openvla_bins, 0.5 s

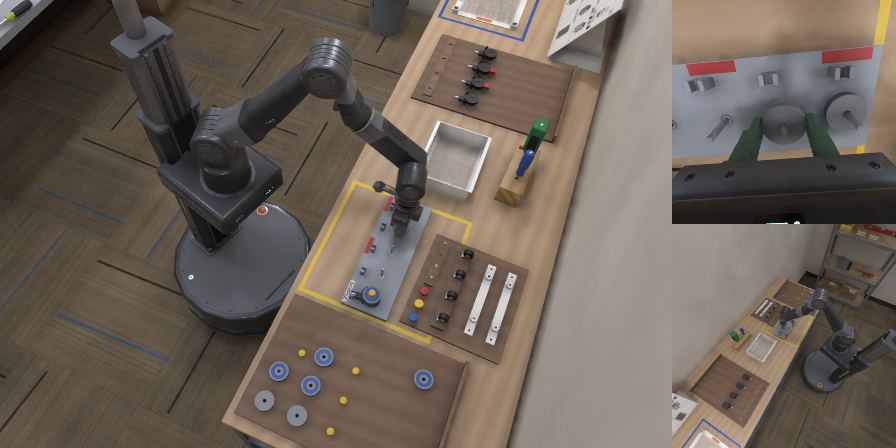R 191 6 1572, -1 50 86, 40 -79 46, 49. Base. Camera 2189, 0 -50 -86

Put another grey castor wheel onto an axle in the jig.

128 135 142 127 128 128 146 128 128 128
